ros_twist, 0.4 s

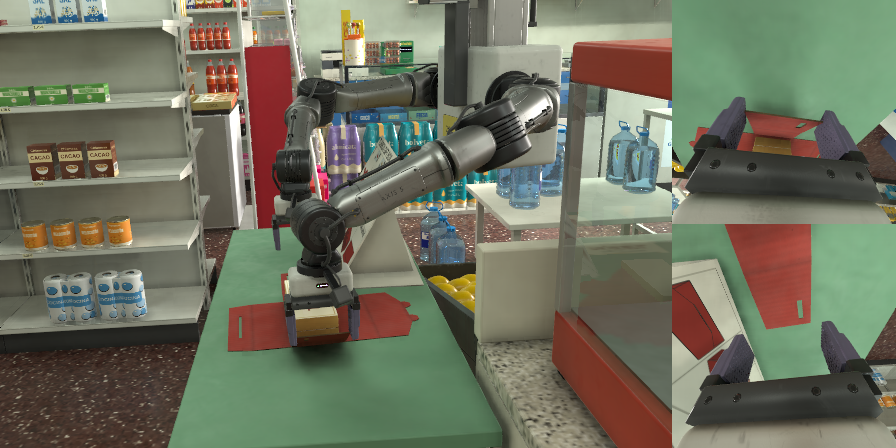R 536 103 951, 0 -2 -100, 99 -13 0, 84. L 598 553 951, 0 4 -100, 99 -13 0, 86. Base. Camera 816 1453 1412, -25 -92 -29, -96 27 -4

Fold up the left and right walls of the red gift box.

right_twist: {linear: {x: 0.000, y: -0.027, z: -0.048}, angular: {x: 0.02, y: 0.00, z: 0.00}}
right_gripper: {position: 0.094}
left_twist: {linear: {x: 0.000, y: 0.000, z: 0.000}, angular: {x: 0.00, y: 0.00, z: 0.00}}
left_gripper: {position: 0.084}
cmd_vel: {linear: {x: 0.000, y: 0.000}, angular: {z: 0.000}}
